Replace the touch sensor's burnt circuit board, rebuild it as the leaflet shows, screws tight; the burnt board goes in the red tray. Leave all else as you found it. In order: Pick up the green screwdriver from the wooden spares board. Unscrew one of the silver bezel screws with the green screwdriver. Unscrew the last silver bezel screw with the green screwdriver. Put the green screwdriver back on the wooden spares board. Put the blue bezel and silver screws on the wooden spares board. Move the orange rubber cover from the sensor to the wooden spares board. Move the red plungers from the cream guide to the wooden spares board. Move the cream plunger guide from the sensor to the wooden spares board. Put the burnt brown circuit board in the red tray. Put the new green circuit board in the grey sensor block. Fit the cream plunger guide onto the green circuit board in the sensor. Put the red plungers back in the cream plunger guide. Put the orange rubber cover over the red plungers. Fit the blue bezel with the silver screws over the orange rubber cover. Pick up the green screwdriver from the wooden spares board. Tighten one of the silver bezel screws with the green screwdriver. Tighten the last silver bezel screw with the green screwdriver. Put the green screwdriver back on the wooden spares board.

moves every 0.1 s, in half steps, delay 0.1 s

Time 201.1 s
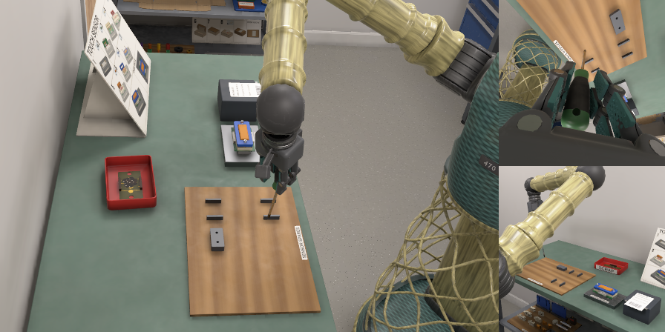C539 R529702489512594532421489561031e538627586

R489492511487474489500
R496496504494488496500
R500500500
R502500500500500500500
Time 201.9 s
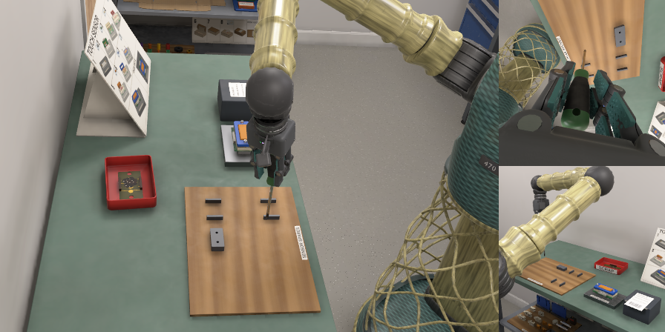C539 R527701491514596526412500547031e535631596

R504498494
hold
hold
hold
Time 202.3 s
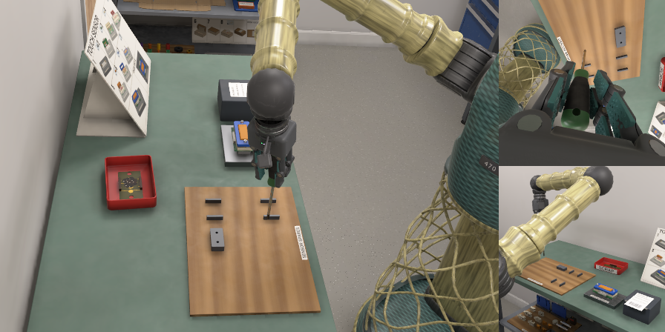C539 R527700491514596526412500547031e535631595

B500500498
B500500489
B500500475
R500498504 B500500461
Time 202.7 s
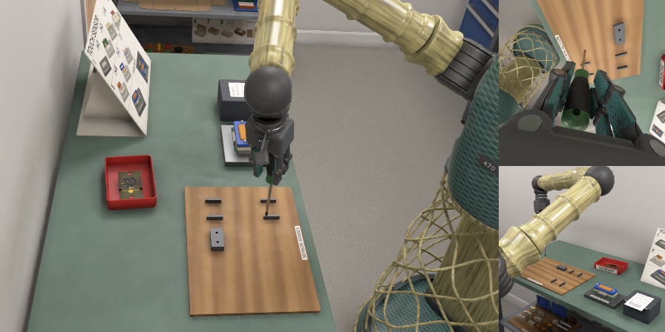C539 R525701497514596526414500550031e536631601

R500498506 B500500448
R500498504 B500500438
B500500432
R502498502 B500500429
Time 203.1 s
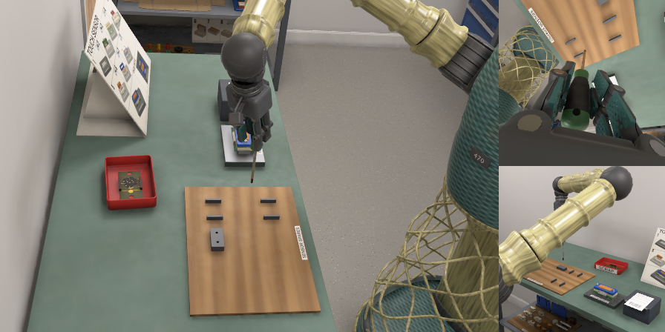C539 R517701525518596523422500563031e543631622

B500500430
B500500433
B500500440
B500500449
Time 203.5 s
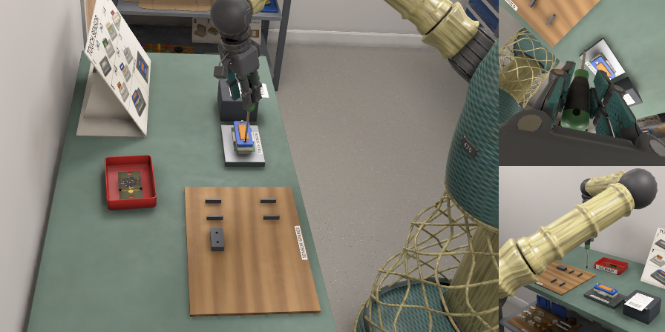C539 R513701568523596518439500579031e563631660

B500500462
R500500496 B500500476
R498500494
R499500492
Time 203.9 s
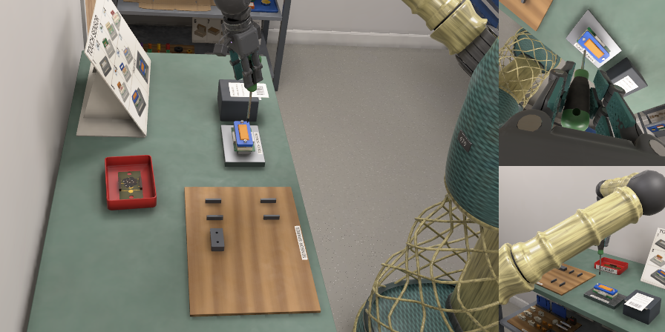C539 R514701583524596516445500584031e571631670

hold
hold
hold
hold
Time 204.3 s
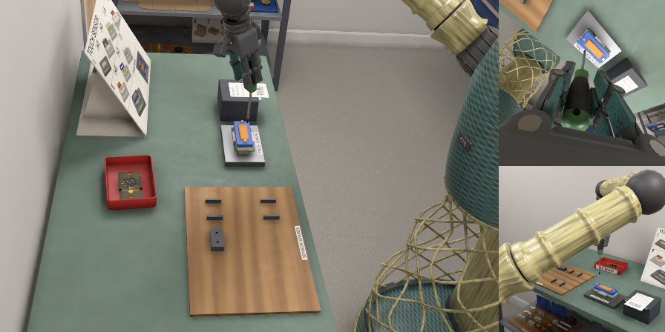C539 R514701582524596516445500584031e571631670

hold
R500506496
R500514494
R499524490
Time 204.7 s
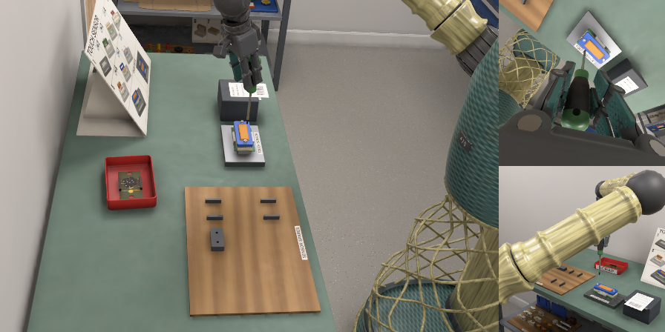C539 R514702582524596516445500584031e570631670

R497530486500498500500
R497528488
R499518492
R500508498
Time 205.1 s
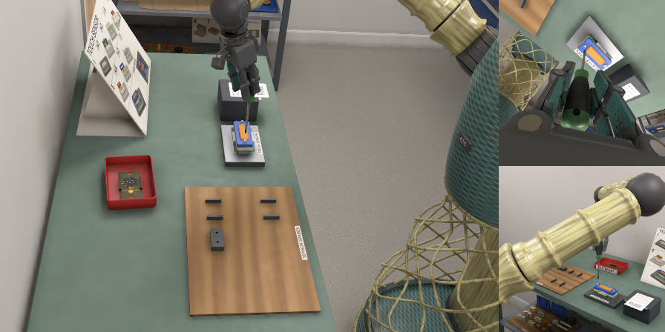C539 R513708579524596516444500583031e568633667

R502502500
hold
hold
hold
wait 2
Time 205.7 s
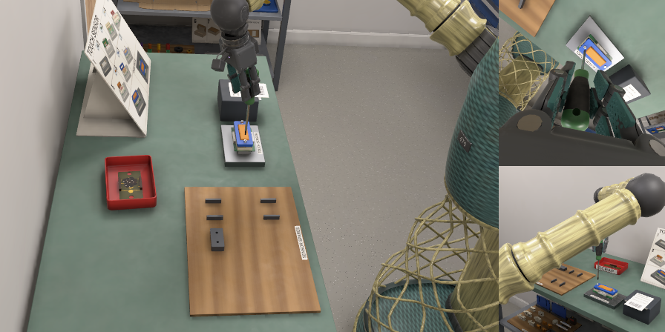C539 R513708579524596516444500583031e568634667

hold
R502500500
hold
R500498500
hold
R500500500
R502512498
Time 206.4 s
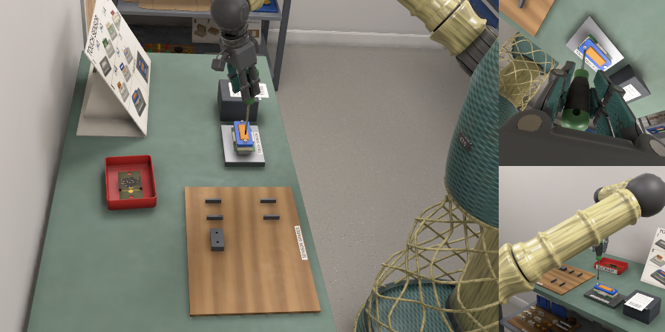C539 R513708580524596516444500583031e568634668

R502524498
R502528498
R500524498
R500512500e496512504
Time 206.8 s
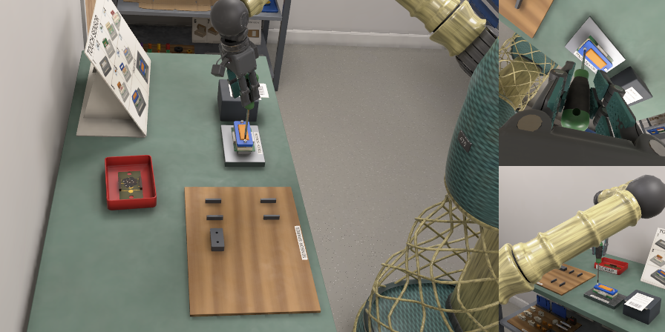C539 R513714579524596516444500583031e567635667

hold
hold
R498506504500530500500
R497508508500562502500
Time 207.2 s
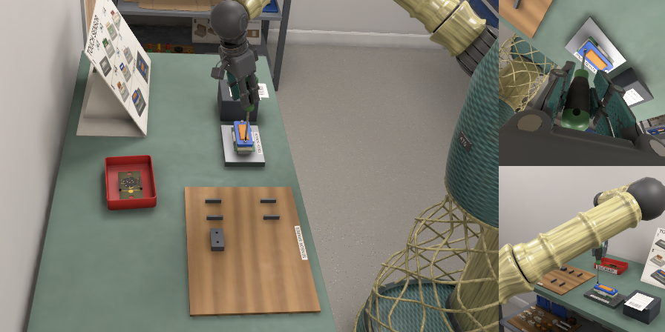C539 R513714579525596516447500585031e567636668

R497508512500590502500e520500535
R499508516500608502500e529500550
R499508516500614500500e538494557
R505508516500614502500e546486557
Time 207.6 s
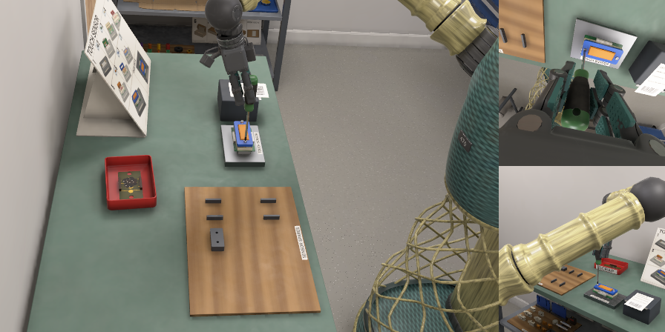C539 R513714582529596496515500599031e573635677

R509508513502610502500e550480556
R511508511502608502500e553474550
R511510511500604500500e553468540
R509510509500598498500e550462528
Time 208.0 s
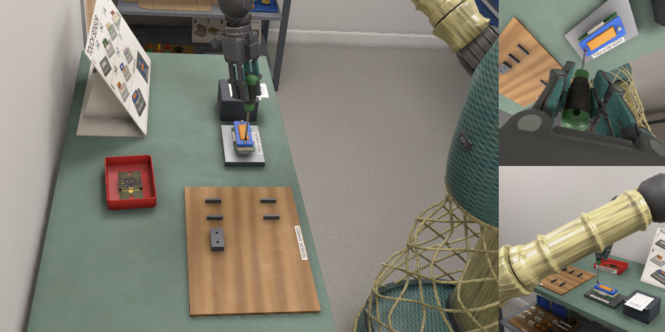C539 R514714585518596477577501564031e581631686

R512510503502596498500e545452511
R512508499504594498500e544440497
R514510501502592498500
R514508499502588498500
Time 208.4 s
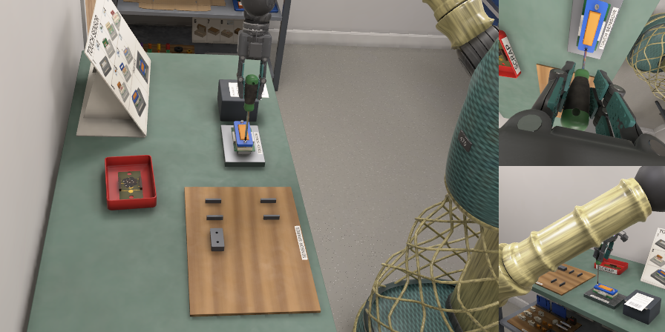C539 R517714586495595470599501488031e595617689

R512508497502588496500
R513508493502588496500
R513508491502582496500e528396380
R511506489502578496500e525406367
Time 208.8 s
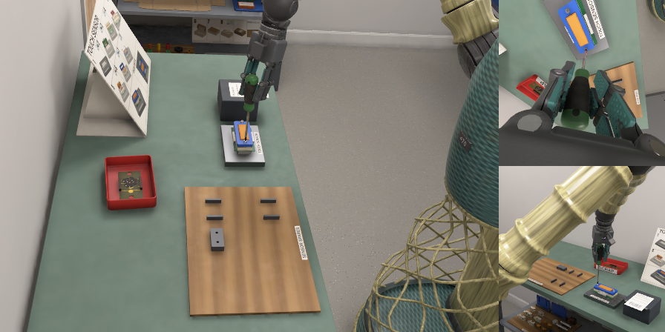C539 R520714585478595478571500429031e603594670

R509506487502578496500e522416355
R507506486500576496500e521428347
R505506484500576496500e521444343
R501504484500576496500e519460347
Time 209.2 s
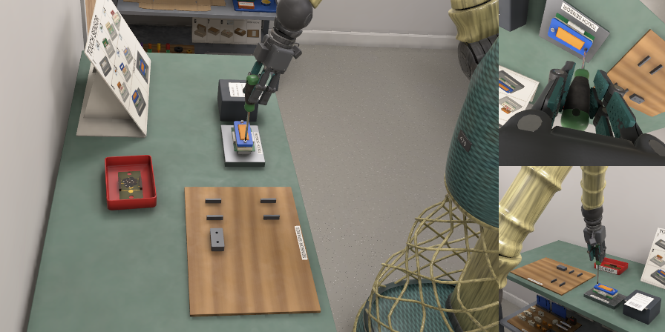C539 R521714583470595492527500404031e608581646

R501504486498580498500e514474351
R497504486498586498500e510486354
R495504484498594500500e506500356
R489504483500604500500e500514358
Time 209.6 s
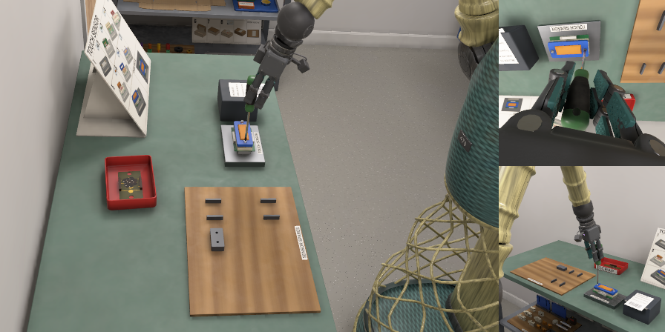C539 R521715581473596510467500406031e613574612

R489504487498612502500e493526363
R485504491498616502500e484536377
R482506495500616502500e475542396
R482506497502610502500e470544418
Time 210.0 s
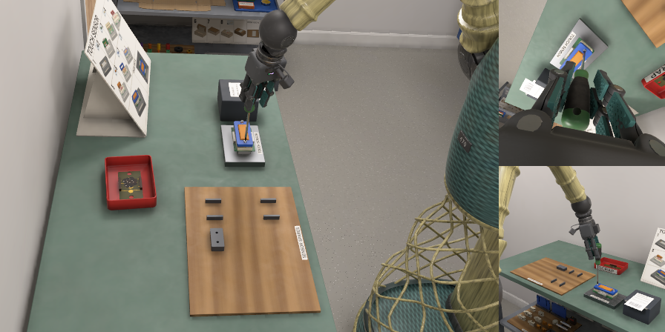C539 R519715578490596526408501460031e612579584

R484506499502602502500e463536459
R486506503502604504500e459532485
R487506511500610504500e461534485
R487506511500602502500e467530484
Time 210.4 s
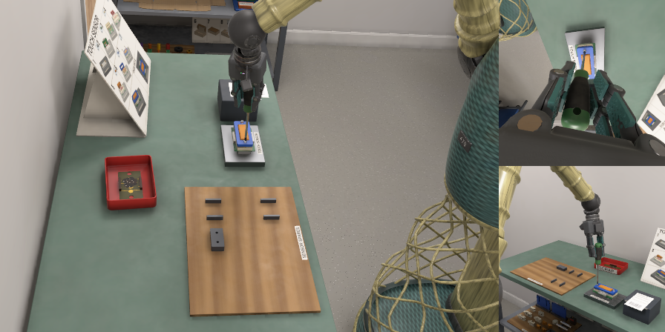C539 R514715578515596525413501549031e601589574

R493506510502584502500e475524484
R498506506502552502500
R500506500502520502500
hold
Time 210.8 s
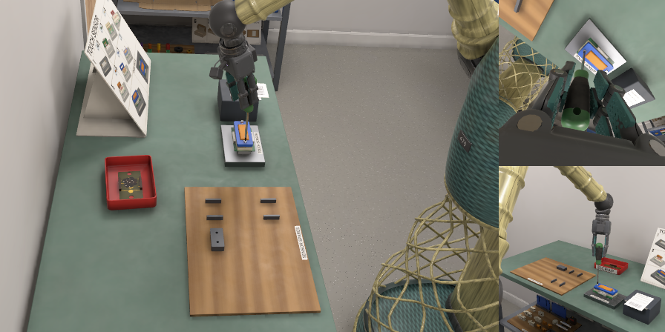C539 R513715579525596515448500585031e598592572

hold
R500490504498494500500
R504476502498484502500
R506468494500464502500
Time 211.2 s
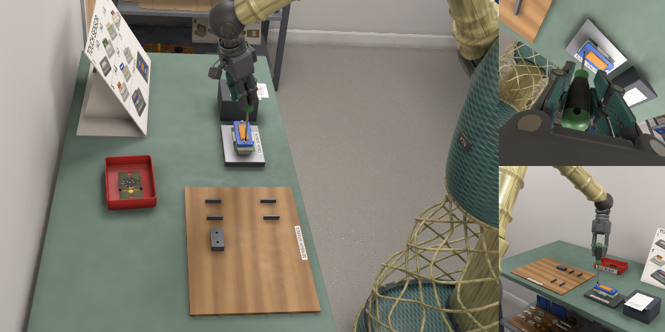C539 R513714579525596516447500585031e599591572

R507470486502438500500
R511484485502412500500e531470520
R515496491500394500500
R518498495500386500500
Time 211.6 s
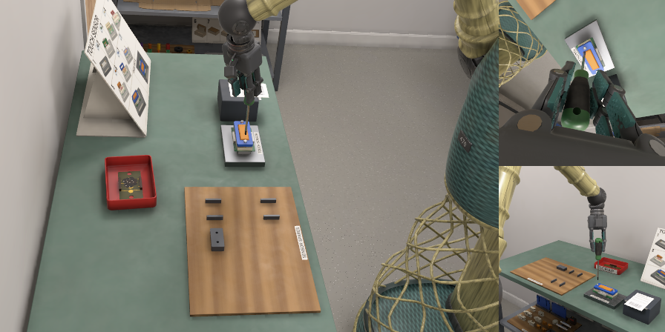C539 R515709577513596527411499545031e607584576

R520496497500386500500e540458563
R522498502500384500500e534458587
R520500507500384500500e529462604
R515500511500386498500
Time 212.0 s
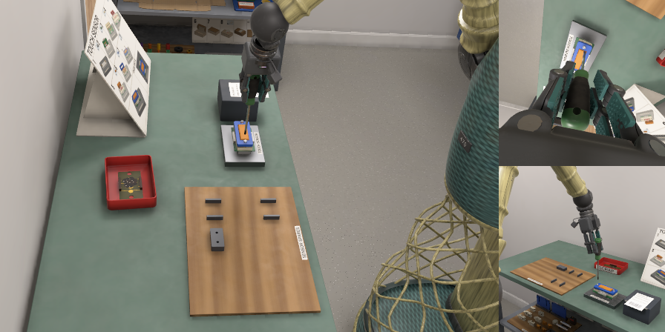C539 R518709577491595528405500469031e613577587

R513498511500388498500
R511500515498396500500e500492652
R509500517498406500500e491508660
R505500516500414500500e483524657
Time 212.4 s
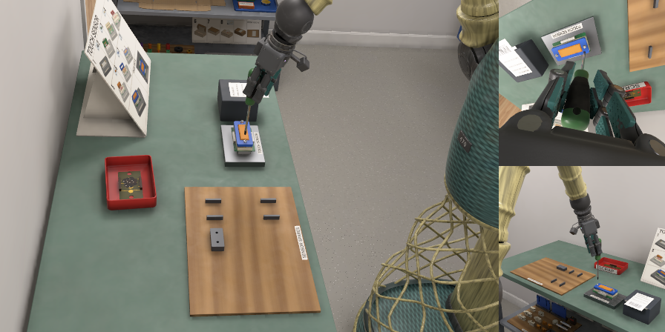C539 R522709580472596509468500405031e614573624

R501502514500418500500
R499502512500422500500
R497500512500424500500
R493500512500424498500e470584648
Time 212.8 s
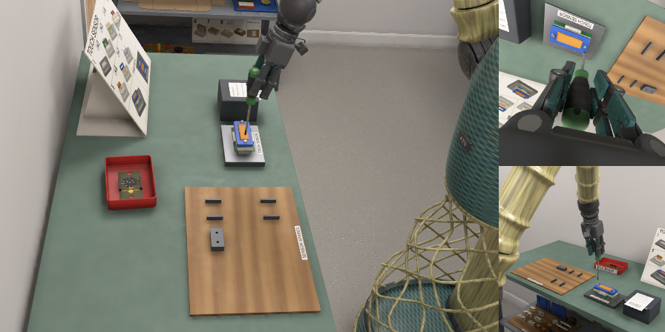C539 R522709583471596494523500403031e611580649

R491502511500424498500e464598640
R491502511500422500500
R489500511498416500500
R489500507498412500500
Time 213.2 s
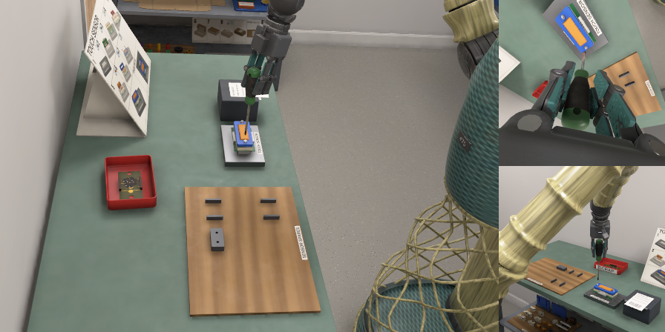C539 R520709586482596478578501438031e601606684

R486500503500410500500e458596559
R484500501500410500500
R486500497500410500500
R486500493500408500500
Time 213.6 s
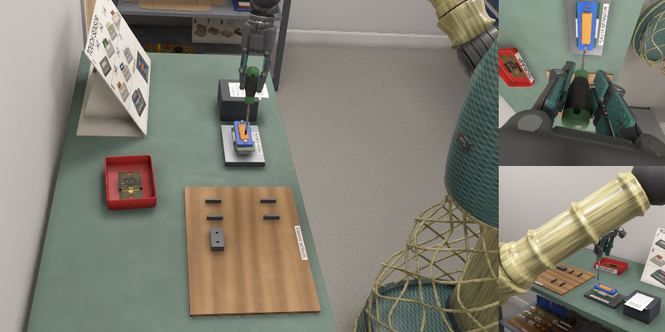C539 R516709587501596471600500502031e591623691

R485500491500404500500e445548480
R485502489500400500500
R487502487500398500500
R491500483500394500500
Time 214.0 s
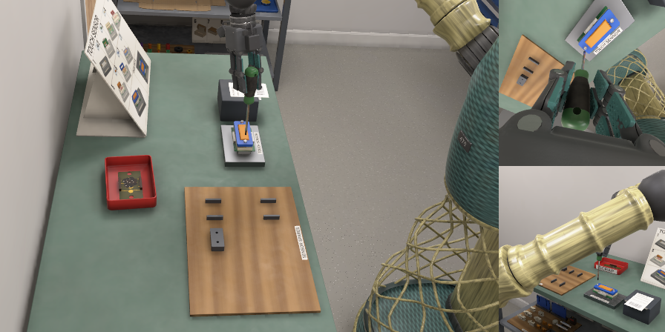C539 R514709586518596477579500561031e582631687

R493498481500390500500e450522446
R495500480500388500500e454520447
R499500480500386500500e462510445
R503500482500394500500e471504454
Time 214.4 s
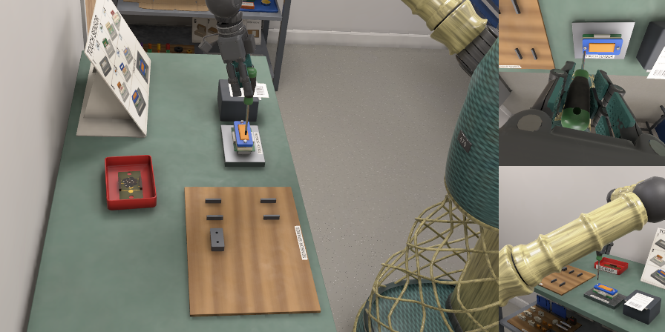C539 R512709582529596501497500600031e570636672

R505498484500414500500e480504469
R507498488500442500500
R502500496500474500500
hold
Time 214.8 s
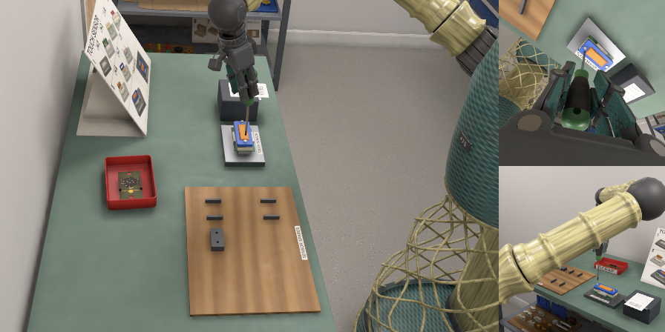C539 R513709579525596516446500584031e567636668

hold
R502498498
hold
hold
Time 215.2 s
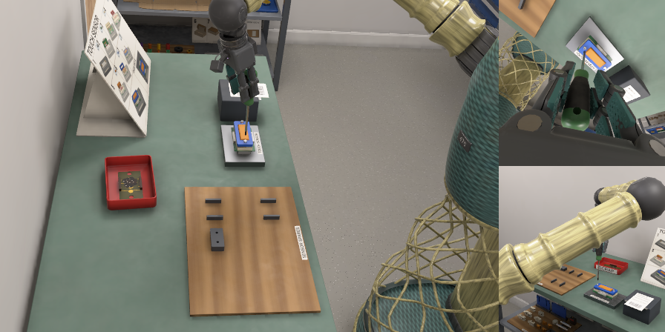C539 R513709579525596516444500583031e567636668

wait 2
R502512498
R502526500
R502528500
R502522500500506502500
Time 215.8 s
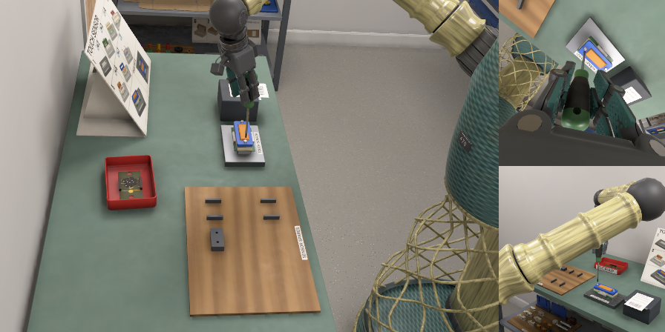C539 R513712579525596516444500583031e566637668

R500512504500530502500
R495508510500560500500e507506519
R495508514500588500500e516508535
R499508518500608500500
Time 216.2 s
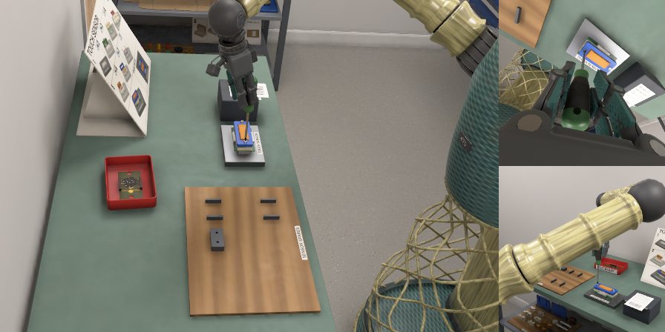C539 R512714580528596508473500596031e568638672

R505508520500614502500
R509508517502612502500e546488559
R511508515502608500500e546488555
R509510511502604498500
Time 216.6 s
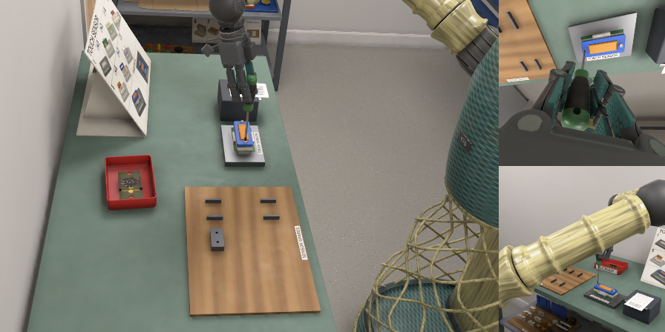C539 R513714584524596484554501584031e578635685

R511510511500600498500
R514510505502596498500
R516510503502594498500e545460519
R516510501502592498500e542452507
